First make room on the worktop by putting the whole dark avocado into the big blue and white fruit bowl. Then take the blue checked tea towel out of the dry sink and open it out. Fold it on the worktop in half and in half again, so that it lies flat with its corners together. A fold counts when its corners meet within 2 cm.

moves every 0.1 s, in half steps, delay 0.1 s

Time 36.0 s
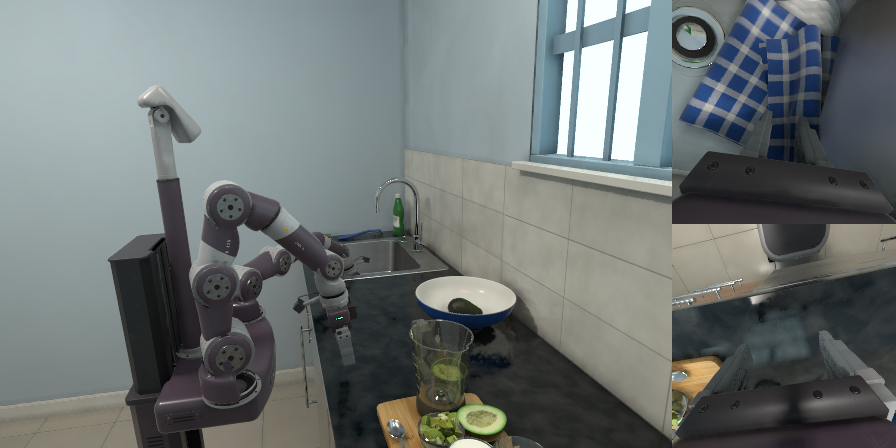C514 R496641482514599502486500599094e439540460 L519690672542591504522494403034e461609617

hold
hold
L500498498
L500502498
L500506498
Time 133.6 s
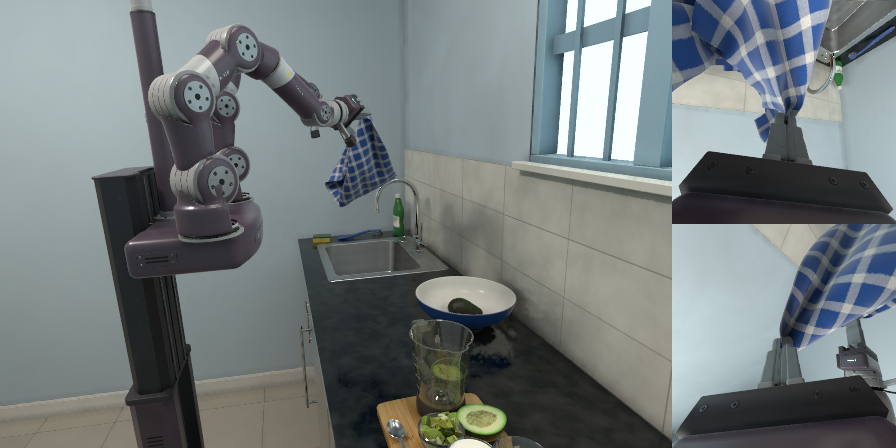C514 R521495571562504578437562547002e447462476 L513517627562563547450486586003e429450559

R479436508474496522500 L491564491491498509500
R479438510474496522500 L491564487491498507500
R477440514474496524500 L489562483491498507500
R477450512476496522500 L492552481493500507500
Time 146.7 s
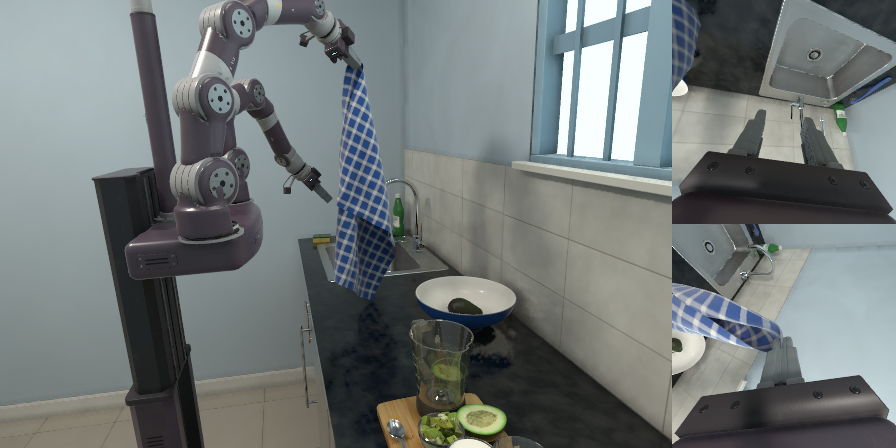C514 R515462571552548571506416553002e446453476 L486572640559575530467488594050e431478579

hold
R498498496502502500500
hold
R498498496500500500500
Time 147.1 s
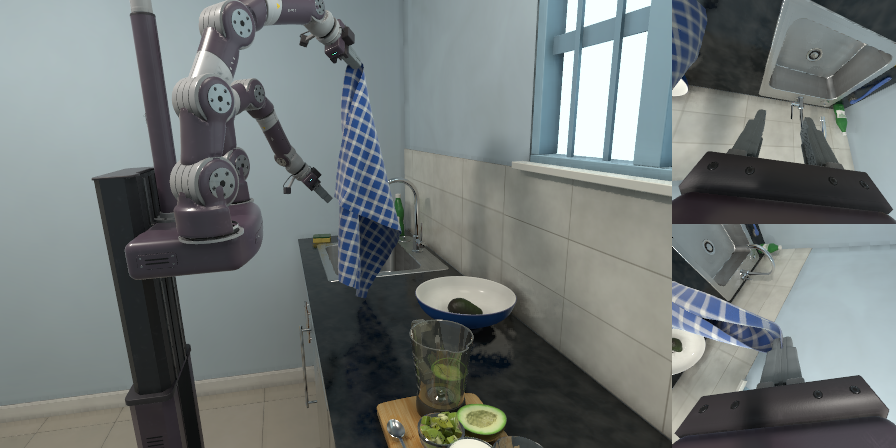C514 R515462571552548571506415553002e446453476 L486572640559575530467488594050e431478579

hold
hold
hold
hold
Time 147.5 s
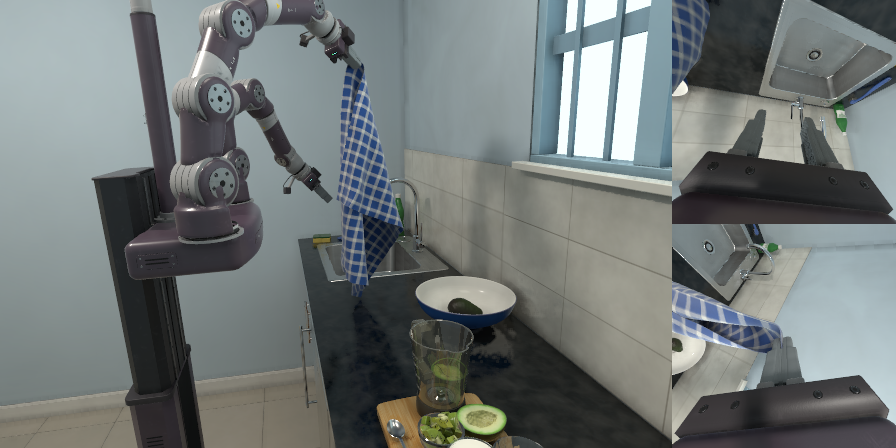C514 R516462571552548571506415553002e446453476 L486572640559575530467488594050e431478579

hold
hold
hold
hold
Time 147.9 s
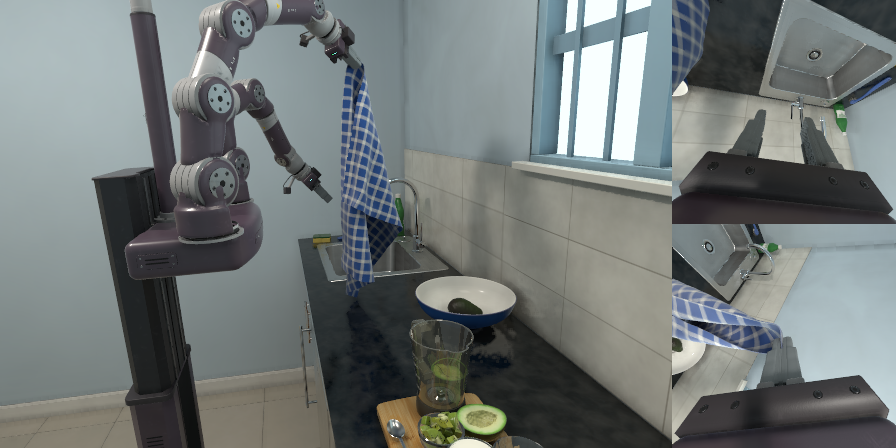C514 R516462571552548571506415553002e446453476 L486572640559575530467488594050e431478579

hold
hold
hold
hold
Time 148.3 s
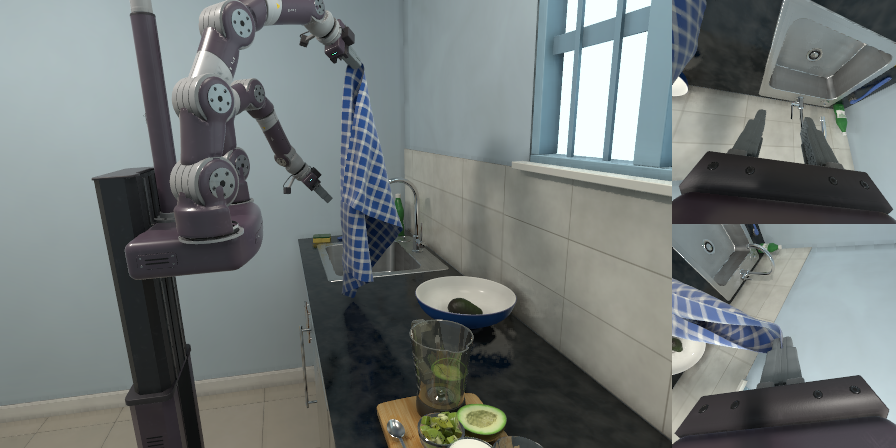C514 R516462571552548571506415553002e446453476 L486572640559575530467488594050e431478579

hold
hold
hold
hold
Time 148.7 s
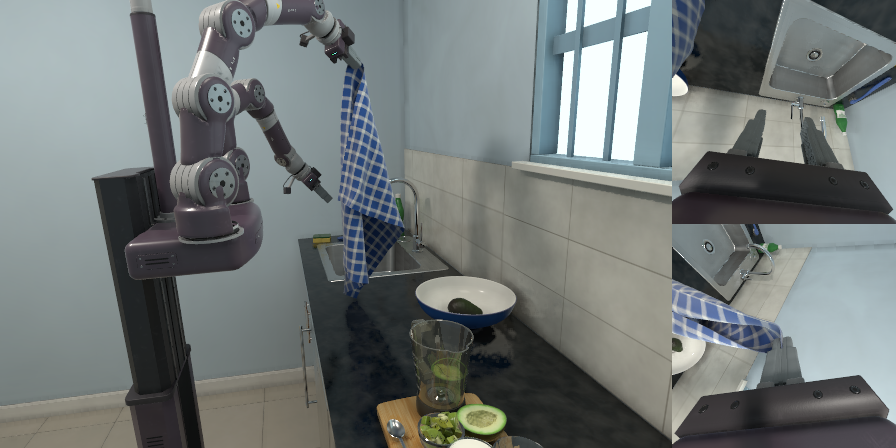C514 R516462571552548571506415553002e446453476 L486572640559575530467488594050e431478579

hold
hold
hold
hold
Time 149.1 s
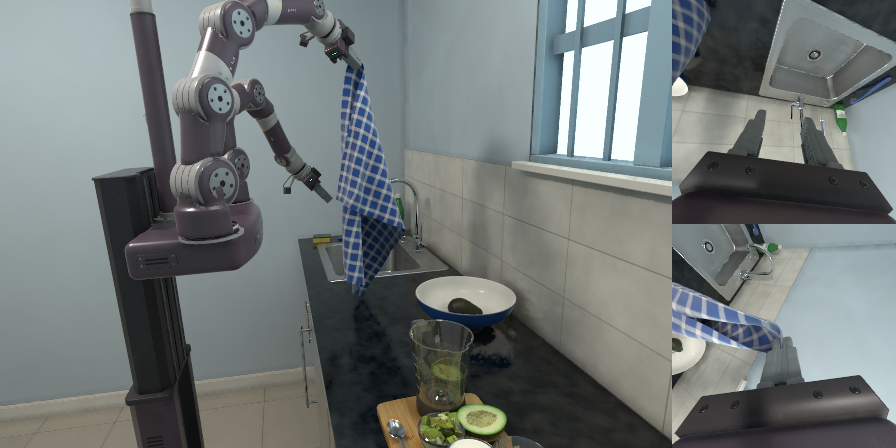C514 R516462571552548571506415553002e446453476 L486572640559575530467488594050e431478579

hold
hold
hold
hold
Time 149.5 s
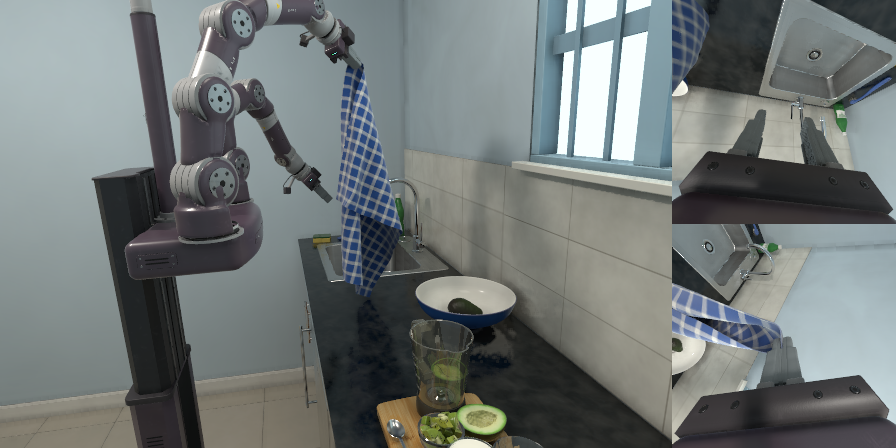C514 R516462571552548571506415553002e446453476 L486572640559575530467488594050e431478579

hold
hold
hold
hold
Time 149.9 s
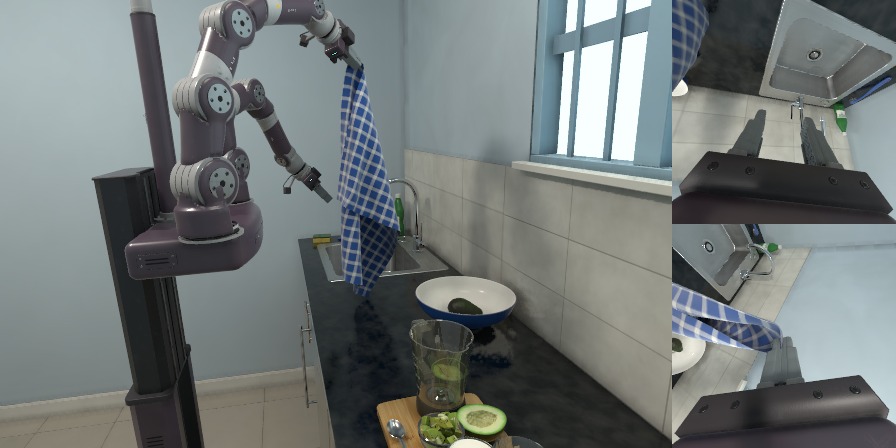C514 R516462571552548571506415553002e446453476 L486572640559575530467488594050e431478579

hold
hold
hold
hold
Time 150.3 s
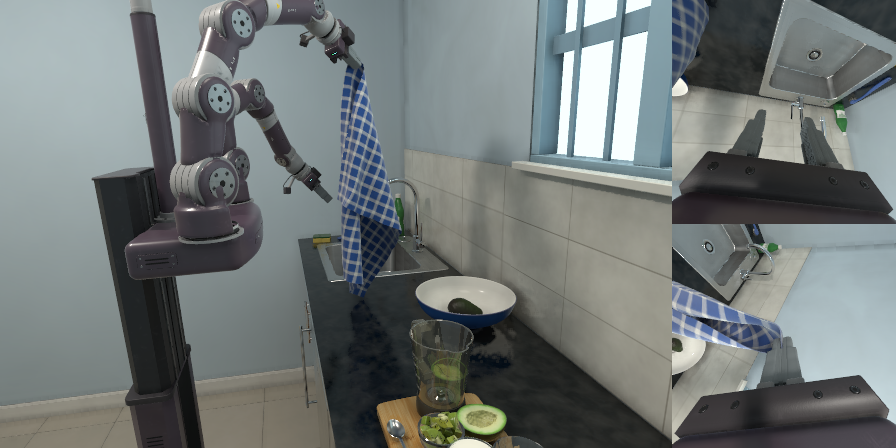C514 R516462571552548571506415553002e446453476 L486572640559575530467488594050e431478579

hold
hold
hold
hold
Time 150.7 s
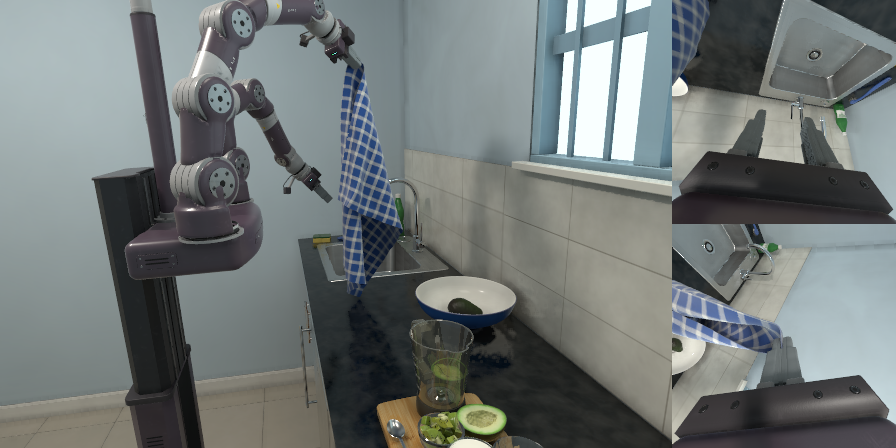C514 R516462571552548571506415553002e446453476 L486572640559575530467488594050e431478579

hold
hold
hold
hold
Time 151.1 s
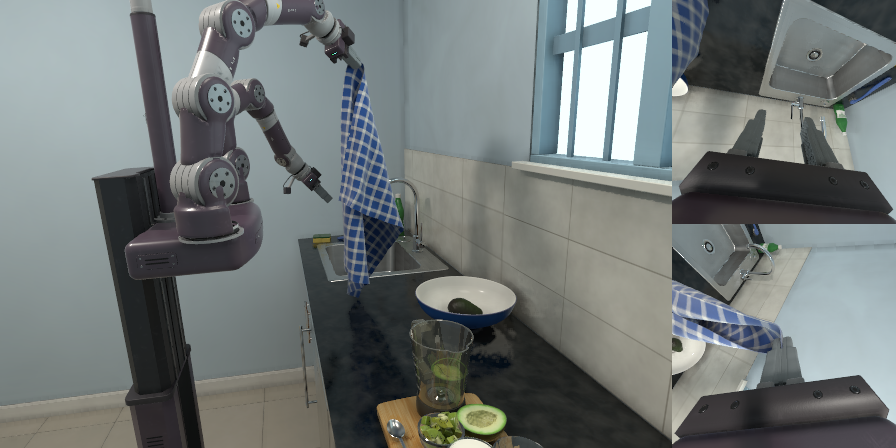C514 R516462571552548571506415553002e446453476 L486572640559575530467488594050e431478579

hold
hold
hold
hold
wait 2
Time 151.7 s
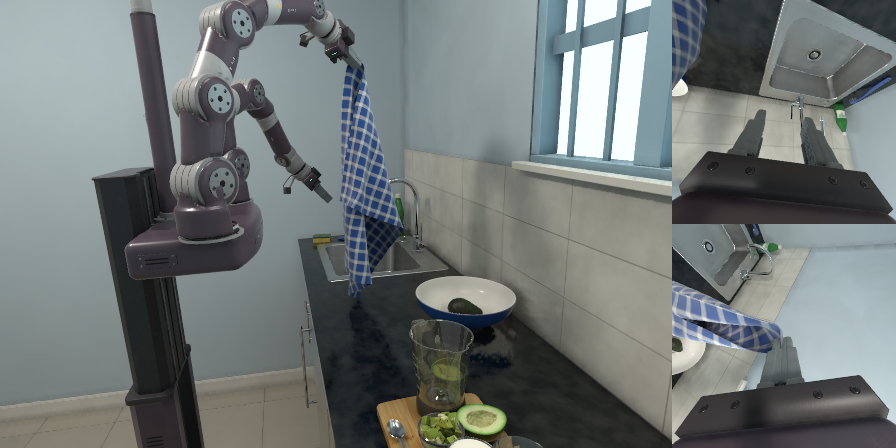C514 R516462571552548571506415553002e446453476 L486572640559575530467488594050e431478579

hold
hold
hold
hold
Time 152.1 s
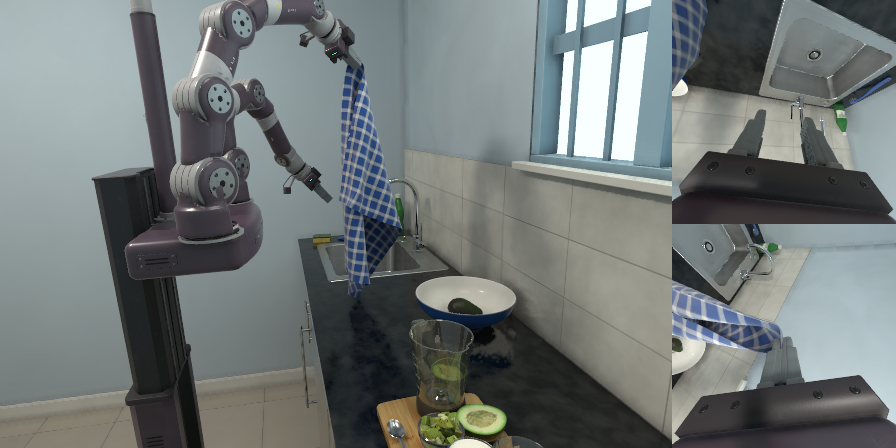C514 R516462571552548571506415553002e446453476 L486572640559575530467488594050e431478579

hold
hold
hold
hold
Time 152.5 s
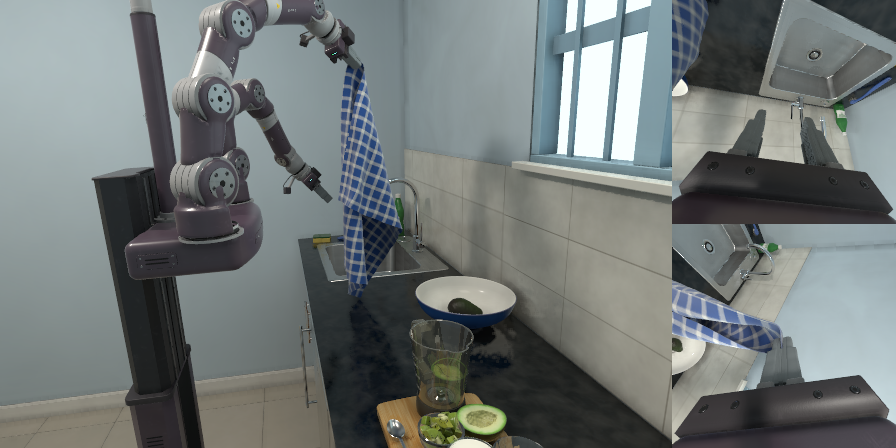C514 R516462571552548571506415553002e446453476 L486572640559575530467488594050e431478579

hold
hold
hold
hold
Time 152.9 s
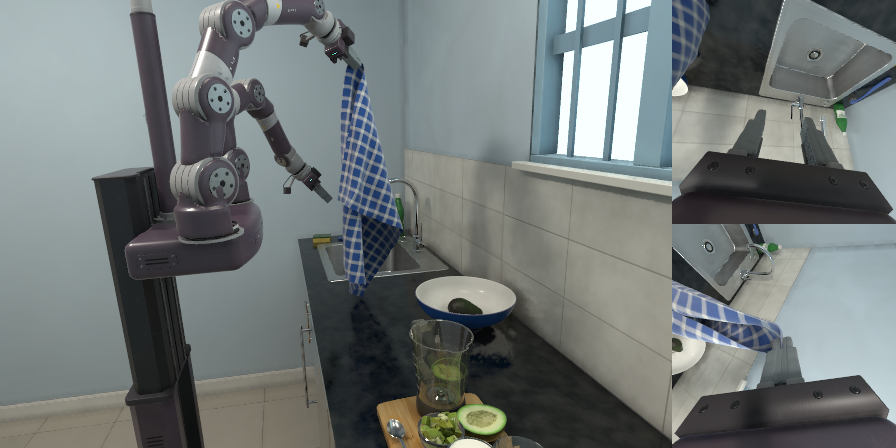C514 R516462571552548571506415553002e446453476 L486572640559575530467488594050e431478579

hold
hold
hold
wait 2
L492504497500500502500
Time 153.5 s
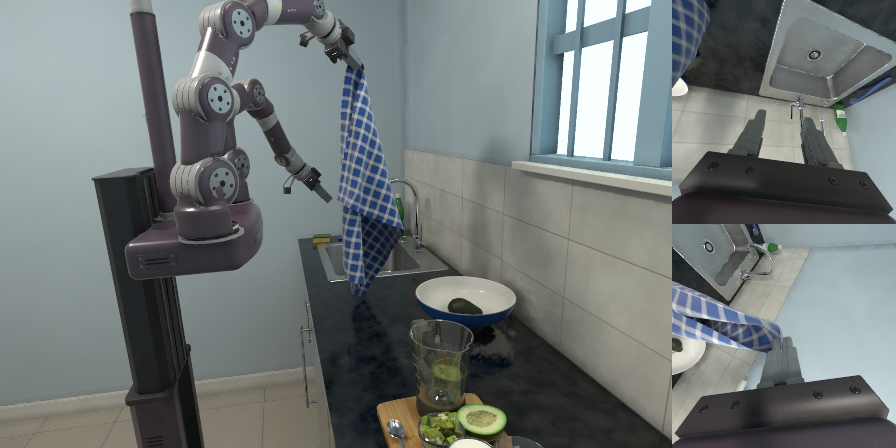C514 R516462571552548571506415553002e446453476 L486572640559575530467488594050e431478579

L484516499501500508500
L476530500501502516500
L466542501500504522500
L455550504502504526500
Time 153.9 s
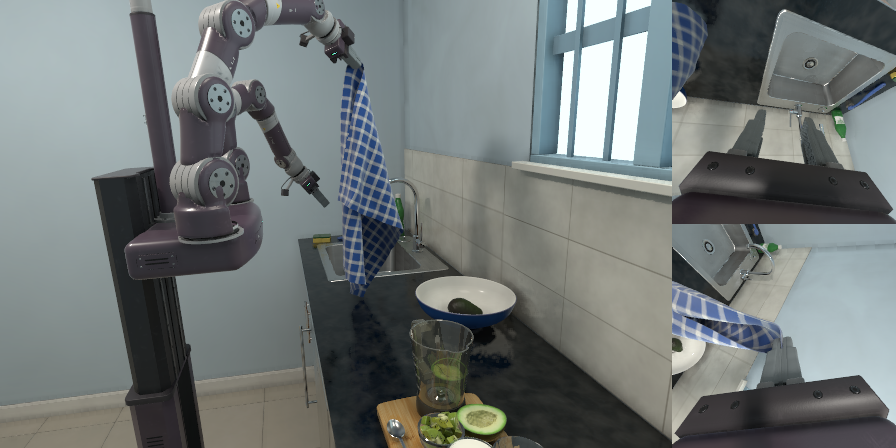C514 R515462571552548571506415553002e446453476 L482577640552580530470485594050e432478581

Re500498500 L445558509504504530500e508520525
L437562515505504537500e508522529
L430564520509506539500e511524533
L430562526515510539500e513532537
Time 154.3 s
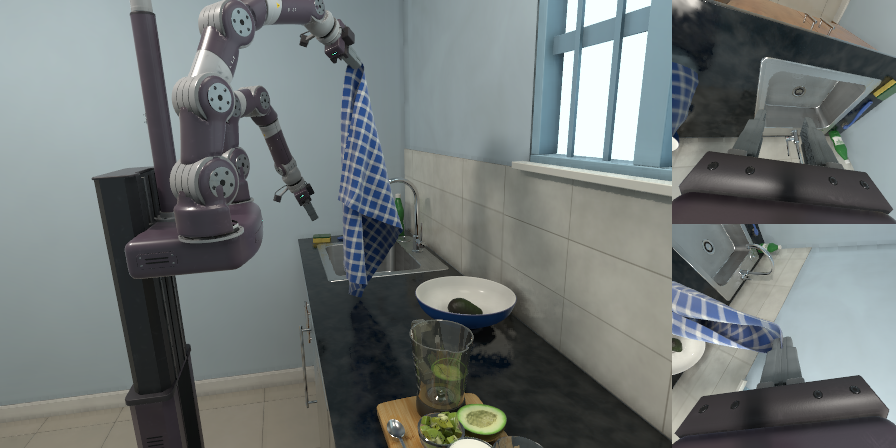C514 R516462571552548571506415553002e446452476 L469591643533589530479476595050e434482587

L431560534519512540500
L436556541525516538500e511540539
L450552544527522532500e509546539
L472546548530528523500e509550541
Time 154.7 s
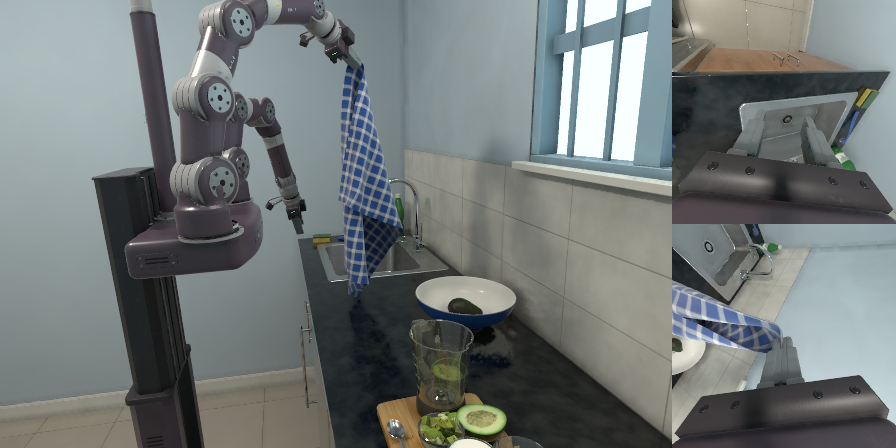C514 R516462571552548571506415553002e446452476 L455604652511590541499458591050e436490595

Re502500502 L490546543533532517500e507556539
L515546533534536505500e507562537
Re502500502 L540540523533540493500e501564532
Re500498502 L561526515532538473500e494564530
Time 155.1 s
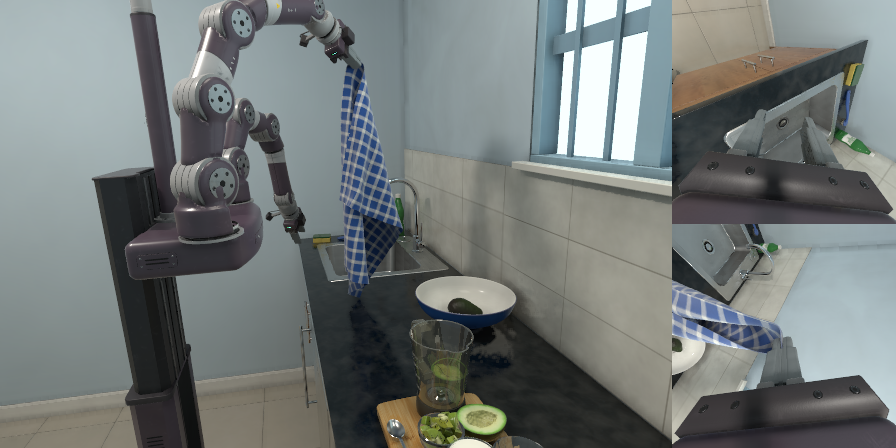C514 R515462571552548571506415553002e446453476 L456615661517580558525440576050e437502604

L579496513531530446500e485562533
Re502502502 L590458505523524420500e475554530
Re502500502 L599428486510528403500e471552530
Re500496502 L608418459492542399500e482554529
